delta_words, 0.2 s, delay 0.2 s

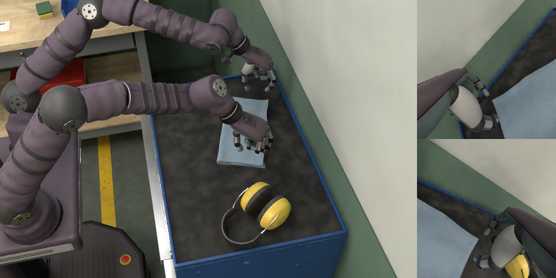R 75 1024 878, 0 100 0, 99 0 -13, 29, tips 15 10 140, 15 74 141, 7 36 79, -9 32 70, -22 31 62. L 107 1023 1131, 0 100 0, -99 0 13, 27, tips 15 -11 140, 15 -73 141, 7 -35 80, -9 -32 70, -22 -32 63. Camera 2062, -4 74 67, 100 5 0

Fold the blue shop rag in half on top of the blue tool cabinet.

R left 76 up 61 near 36 tipaway 0 open 25t500478500i500522500m500500500r500500501l500500500 L left 85 up 61 away 5 tipaway 0 open 25t500522500i500478500m500499499r500500500l500500500
